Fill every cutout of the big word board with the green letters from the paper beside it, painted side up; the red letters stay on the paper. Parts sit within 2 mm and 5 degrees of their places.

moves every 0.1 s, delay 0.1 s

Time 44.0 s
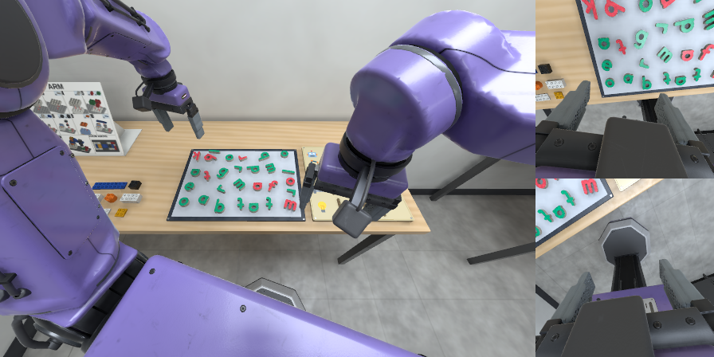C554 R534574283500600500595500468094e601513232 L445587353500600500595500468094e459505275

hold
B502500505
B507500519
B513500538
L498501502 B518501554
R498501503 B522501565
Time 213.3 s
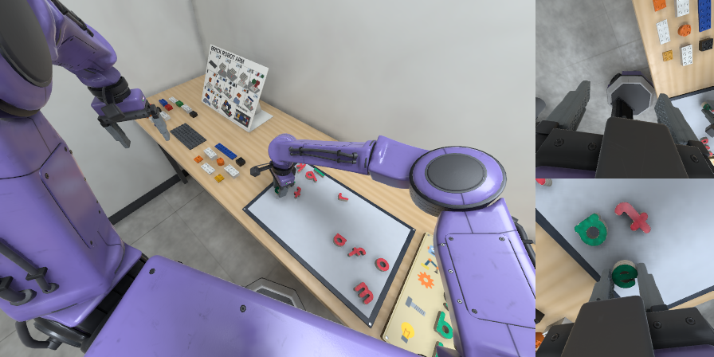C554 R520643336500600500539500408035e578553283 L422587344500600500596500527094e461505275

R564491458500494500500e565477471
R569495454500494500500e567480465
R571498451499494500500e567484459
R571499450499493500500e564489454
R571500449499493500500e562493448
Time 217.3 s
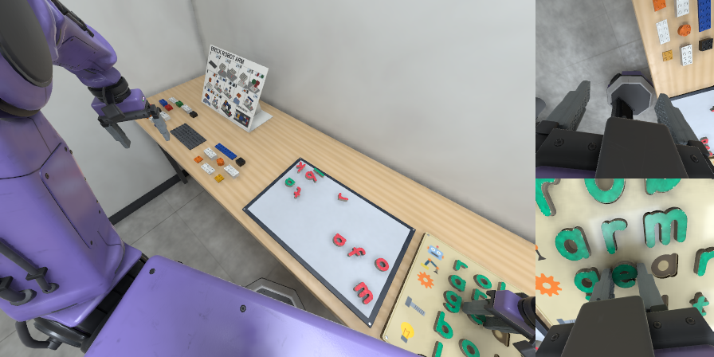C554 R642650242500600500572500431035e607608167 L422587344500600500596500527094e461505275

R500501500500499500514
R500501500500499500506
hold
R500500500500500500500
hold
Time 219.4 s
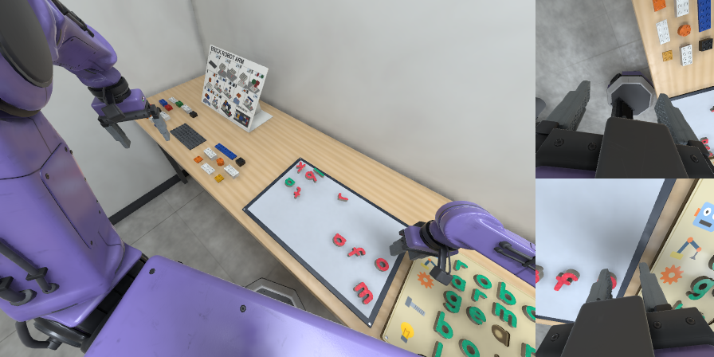C554 R599640284502600499598498481041e635557218 L422587344500600500596500527094e461505275

R428501565502474502500e463466601
R427500565502474502500e457483592
R427500564502474502500e454495583
R427500564501475502500e450503576
R427500564501475502500e446510570
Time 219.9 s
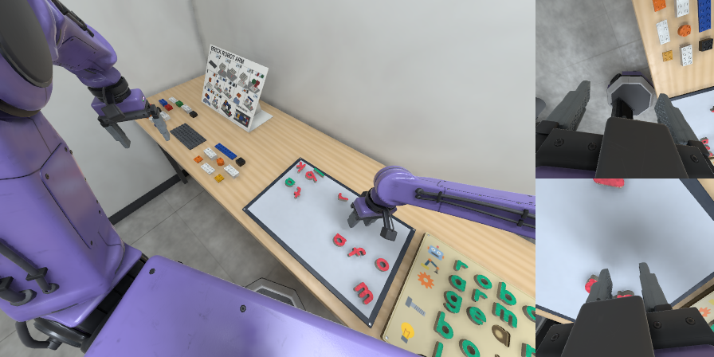C554 R574640308502600499599499514041e620548254 L422587344500600500596500527094e461505275

R428500565501475502500e444516563
R428500565501474502500e440521557
R429500564501474502500e436526552
R431502562501475501500e434531545
R435506558501477501500
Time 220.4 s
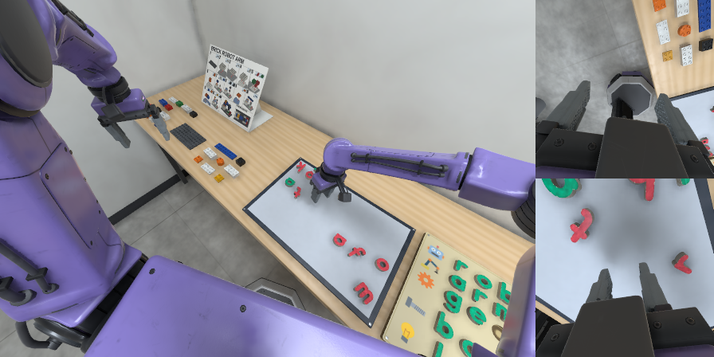C554 R548640333501600499589500546041e597555277 L422587344500600500596500527094e461505275

R444510550502480501500
R456513539502484501500
R470512528502488501500
R483509516
hold
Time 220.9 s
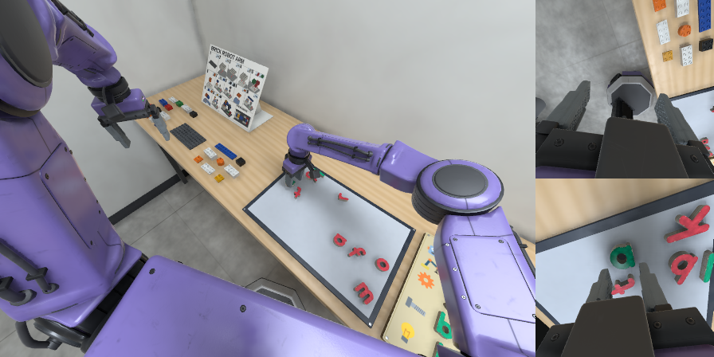C554 R529644349500600499576500565041e577566286 L422587344500600500596500527094e461505275

R498502504
hold
hold
hold
R500507501
R500513500
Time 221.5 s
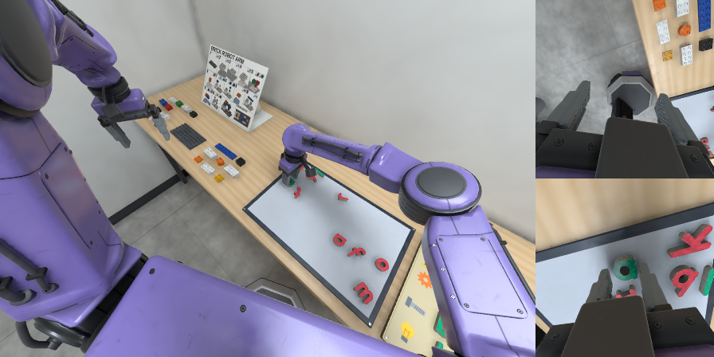C554 R528645351500600500575500567041e576567286 L422587344500600500596500527094e461505275

R500515500
R500512500
hold
R500502500500500500490
hold
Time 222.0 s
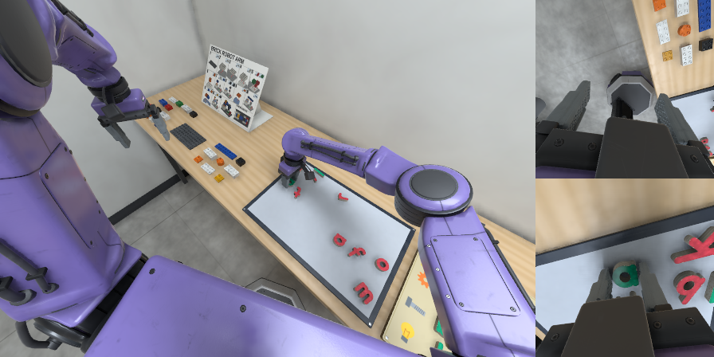C554 R528650351500600500575500567041e575569286 L422587344500600500596500527094e461505275

R500500500
hold
R500499500
R500492500
R501485499e505494499
R506480495500502500500
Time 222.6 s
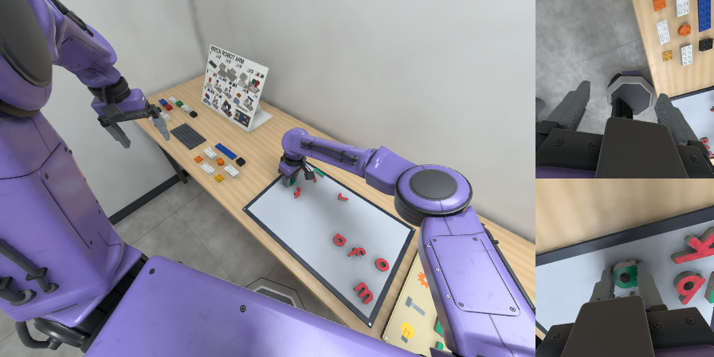C554 R528647351500600500575500567034e576568286 L422587344500600500596500527094e461505275

R514480488500505500500
R527482476500510500500
R539484464500514500500e551470481
R552488452499518500500e561467472
R560492444499520500500e566469464
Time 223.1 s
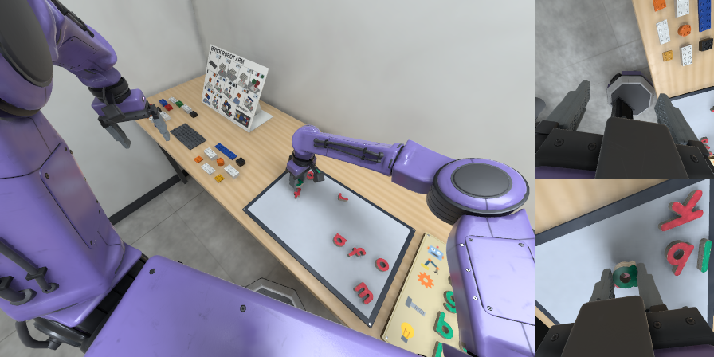C554 R538642342500600501582499557034e590559281 L422587344500600500596500527094e461505275

R565495439499522500500e567472456
R567498436499523500500e564476450
R567499435498523500500e561481444
R568500435498523500500e558486438
R568500435498523500500e554491432
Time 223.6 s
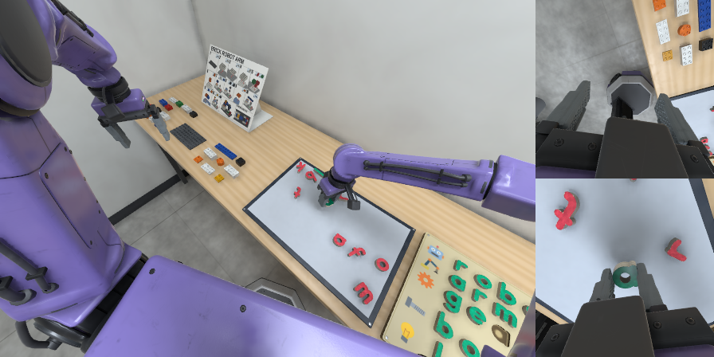C554 R563640318500600501595499531034e614549262 L422587344500600500596500527094e461505275

R568500435499523500500e551497425
R567501435499524500500e547505418
R567501435499524500500e542516411
R567501435499524500500e536529402
R567500436499523500500e528548393
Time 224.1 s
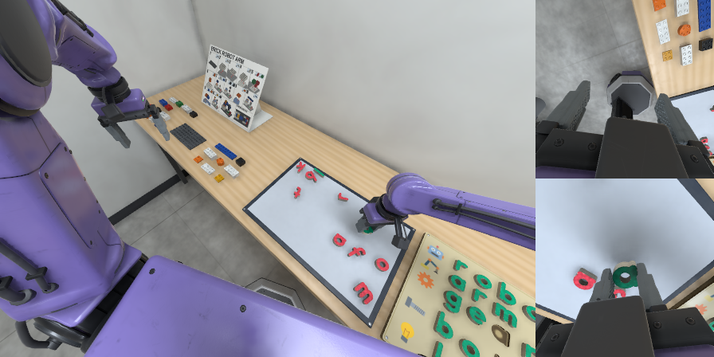C554 R589640294500600501600500500034e632552229 L422587344500600500596500527094e461505275

R562501439499521500500
R555502444498519500500
R552502447498519500500e483600410
R556502446498520499500e466595418
R563502441498522499500e454578425
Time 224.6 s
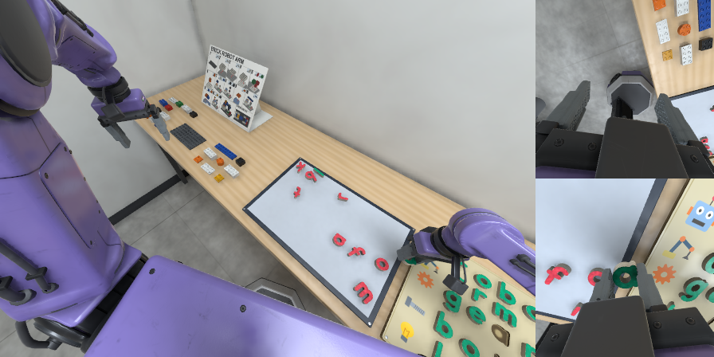C554 R613640271499600502596502471034e632584190 L422587344500600500596500527094e461505275

R568502435498523498500e448559433
R570502432498524499500e448542444
R570503432498524499500e453529455
R568504434498523499500e460520466
R563506439498521499500e468515476
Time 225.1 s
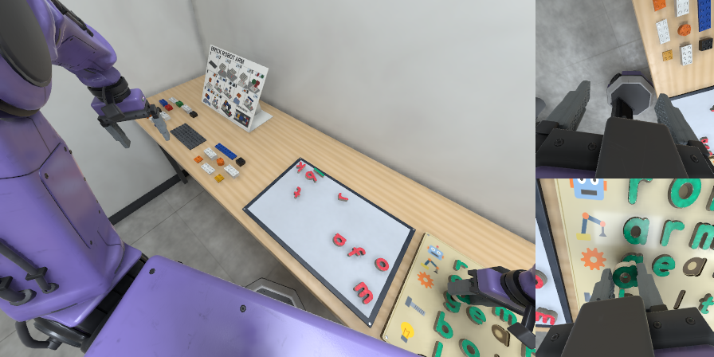C554 R636640249499600502584502446034e613603169 L422587344500600500596500527094e461505275

R555508447498519499500e476512484
R543510458498515499500e483508490
R530513470499511500500e490502492
R517516482e494499494
R508516491
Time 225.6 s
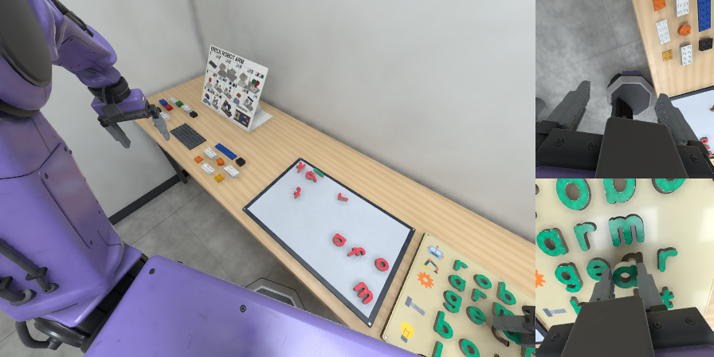C554 R651644233499600500573501431034e606606164 L422587344500600500596500527094e461505275

R503511497
hold
hold
hold
hold
R500503500500500500492
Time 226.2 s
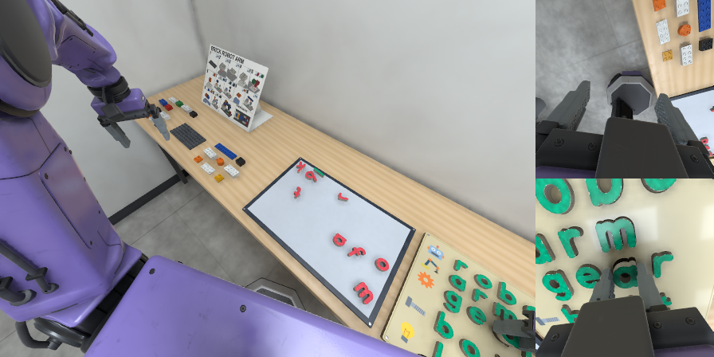C554 R652647232500600500572501431034e606606164 L422587344500600500596500527094e461505275

R501505501
R501508501
R500509501
R500508500
hold
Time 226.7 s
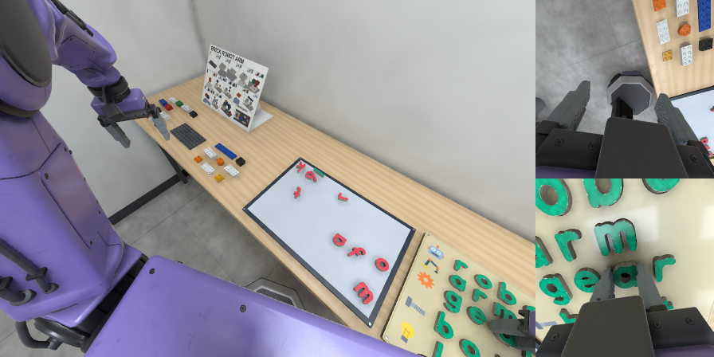C554 R652650233499600500572501431034e605607164 L422587344500600500596500527094e461505275

R500502500
hold
R500501500
hold
R500501500500501500515
R500501500500501500506
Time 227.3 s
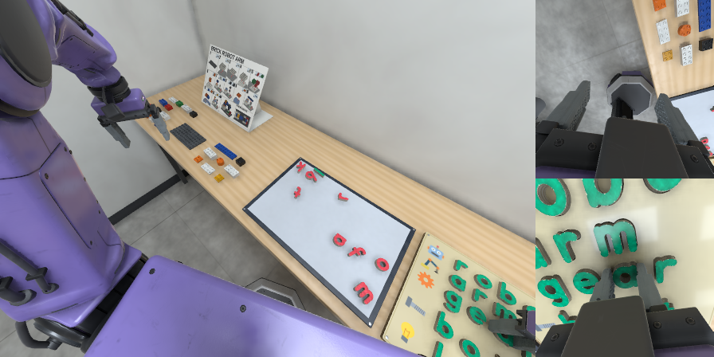C554 R653650233500600500572500431049e605607164 L422587344500600500596500527094e461505275

R500499500
R500491500500500500500
R499483501e504493499
R495479507500502500500e508489500
R489479515500506500500e512486502
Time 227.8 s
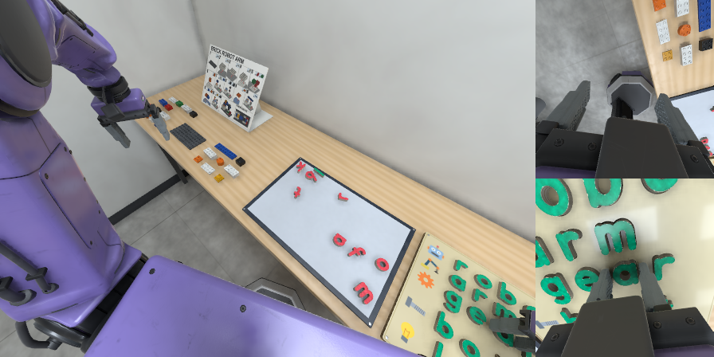C554 R652646233500600500571500430040e606605164 L422587344500600500596500527094e461505275

R479482529500512500500e519481506
R470484542500517500500e527477513
R459488556500522500500e536472523
R452492566500525500479e543468534
R447496572500527501500
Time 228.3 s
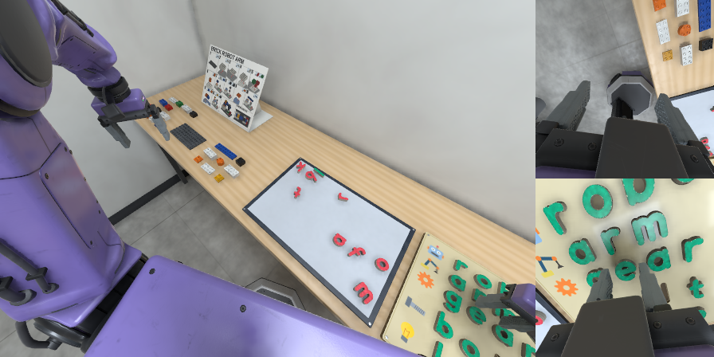C554 R641641249500600500554500416022e617596170 L422587344500600500596500527094e461505275

R445498574500528501500
R444499575501528501500
R444500575501528500500
R444500575501528500500
R444500575501528500500
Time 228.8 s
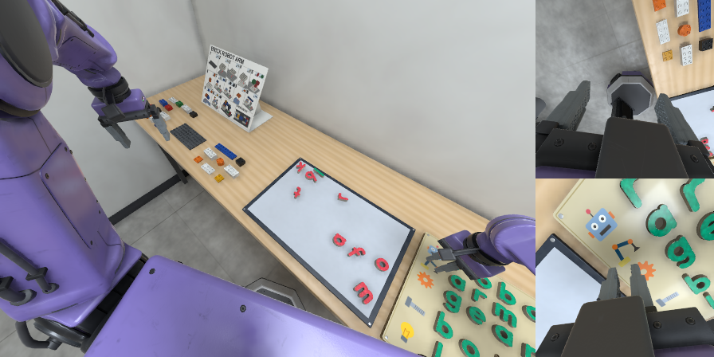C554 R621641278500600499521499402019e635576196 L422587344500600500596500527094e461505275

R445499575501529500500
R445499576502529501500
R444499576502529501500e478461598
R443499577502528501500e469472593
R443500577502528501500e461481588
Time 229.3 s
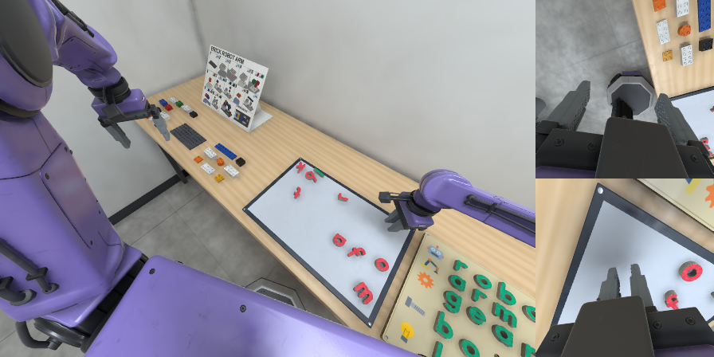C554 R601640306501600498483499401019e632556235 L422587344500600500596500527094e461505275

R443500577502528501500e452486584
R443500577502528501500e440483580
R443500577501528500500e426480576
R444500577501528500500e414482571
R445500577502528499500e407491563
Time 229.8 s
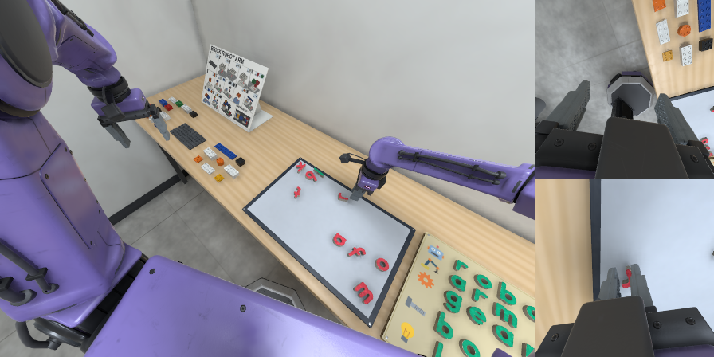C554 R580641335500600498448498414019e609549266 L422587344500600500596500528094e461505275

R449503573503527499500e408505553
R453507566503524500500e411518544
R462510553503520500500e425524531
R471510540503515500500e441525521
R482507525e462518512
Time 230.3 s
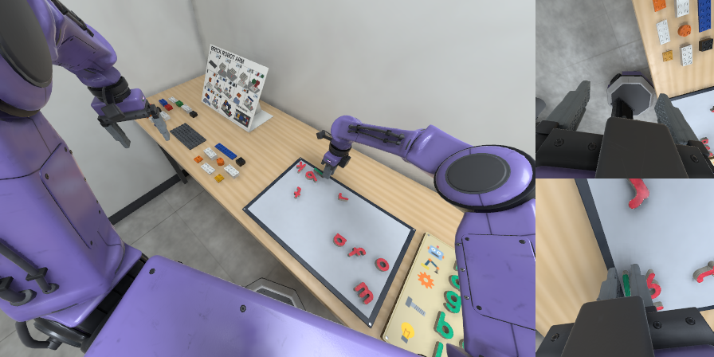C554 R564644358500600498424499435019e578555283 L422587344500600500596500527094e461505275

R490503514
hold
R499500503
hold
hold
R500507500
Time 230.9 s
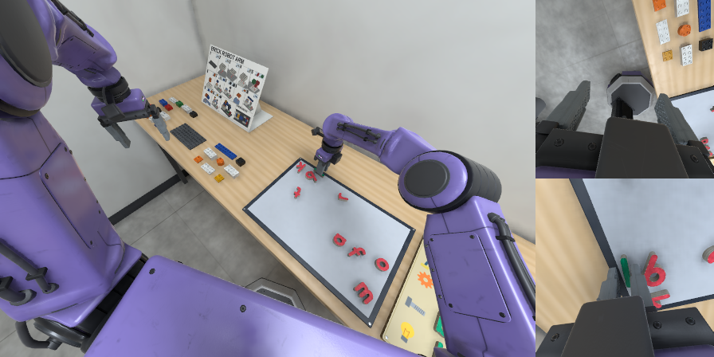C554 R562645362500600500422500437019e573558285 L422587344500600500596500527094e461505275

R499513499
R499515499
R500511499
R500506500
R500503500500499500481
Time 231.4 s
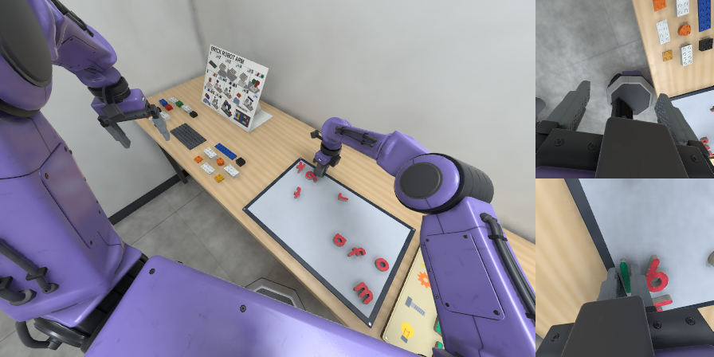C554 R562649361500600500422500437019e572560285 L422587344500600500596500527094e461505275

hold
hold
hold
R500499500
R500492500
R501485499
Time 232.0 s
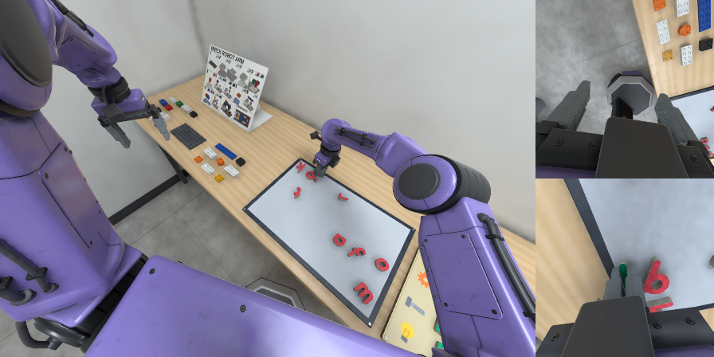C554 R561649361500600500423500436009e572560285 L422587344500600500596500527094e461505275

R504480493500498501500
R509481485500494501500
R519482473500489500500e515458485
R529484460500485500500e516448478
R539487446499481500500
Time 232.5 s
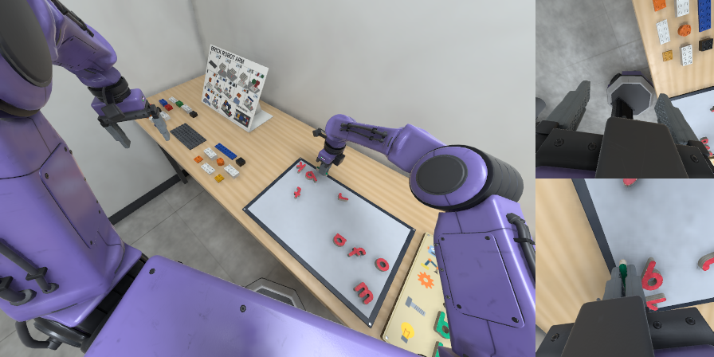C554 R565643357500600501427501431009e576548281 L422587344500600500596500527094e461505275

R545491436499478500500
R548495429499475500500
R548497426499474500500
R548499425499474500500e545467454
R547500425499474500500e546473452
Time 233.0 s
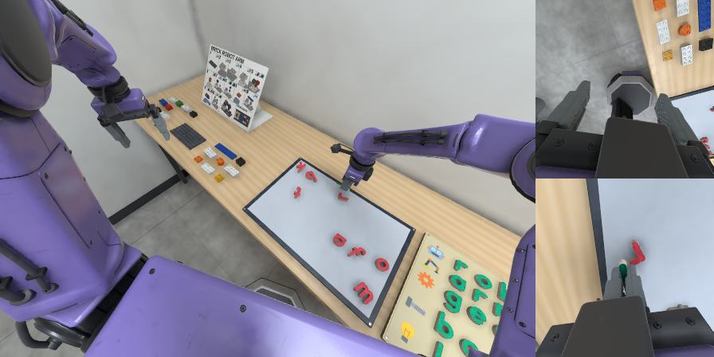C554 R581640333500600501451501413009e590529267 L422587344500600500596500527094e461505275

R546500424499474500500e545478449
R546500424499474500500e543482445
R545500423499474500500e540485442
R544501423499474500500e538489438
R543501423499473500500e535493434
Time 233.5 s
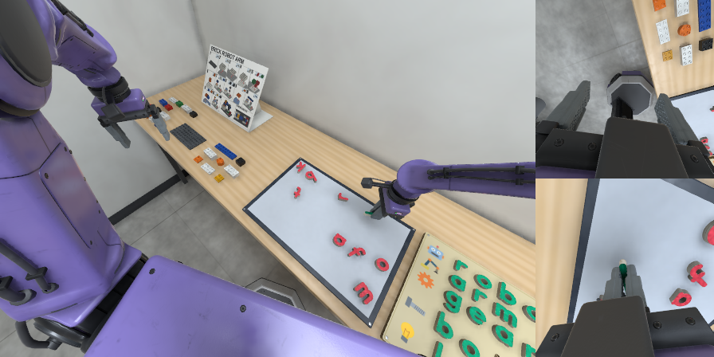C554 R599640304500600501483501402009e606522245 L422587344500600500596500527094e461505275

R543501423499473500500e531497429
R542501422499473499500e526500425
R540501422498474499500e512496431
R537502423498474500500e485481459
R536502425498475500500e463469488
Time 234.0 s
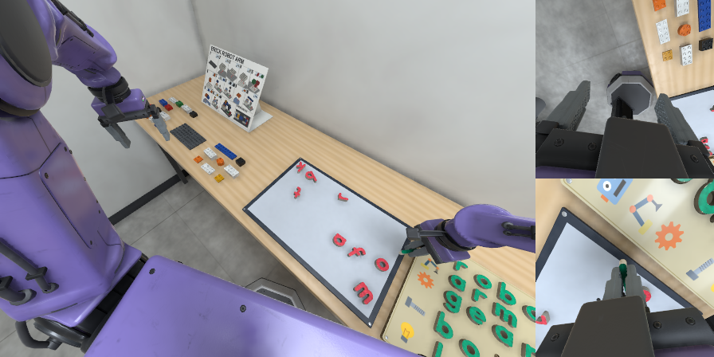C554 R614640275500600501517501402009e613520218 L422587344500600500596500527094e461505275

R538500425499476499500e454466507
R541499425500476498500e460473510
R542499422500475498500e472483506
R542500421500474498500e485491502
R539502423500475498500e496498497
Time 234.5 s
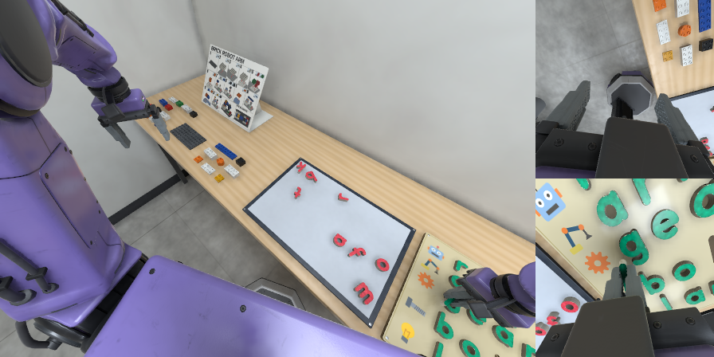C554 R628641245499600501548501413009e601511219 L422587344500600500596500527094e461505275

R535504429499477498500e505502495
R528507441499481499500e511506494
R521509455499486499500e513508495
R514513471499491499500e515510500
R508516484e516511505
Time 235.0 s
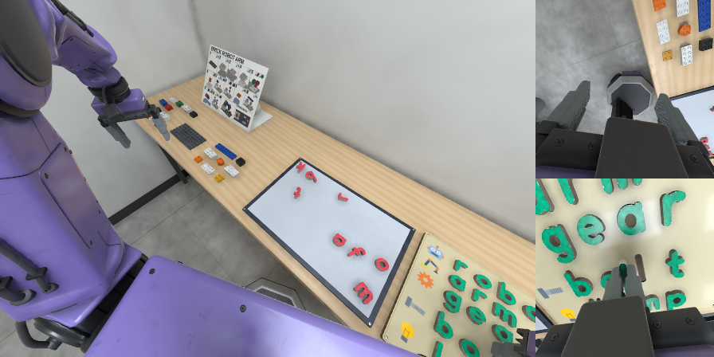C554 R639643222500600501570501428009e604512216 L422587344500600500596500527094e461505275

R504514493
R501509497499499500500
hold
hold
R500500500
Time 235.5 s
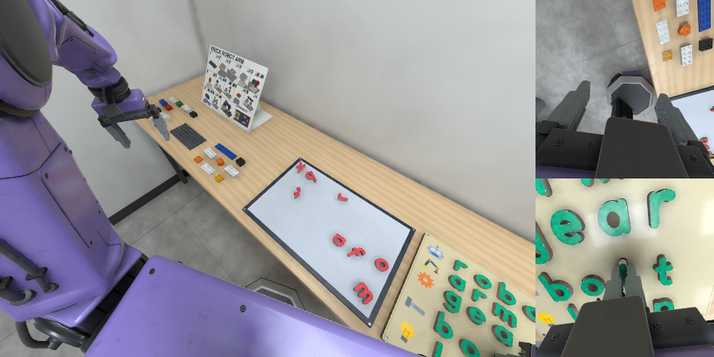C554 R640647219500600500572500431009e607515218 L422587344500600500596500527094e461505275

hold
hold
R500502500
R499504499
R499507499
R499509499
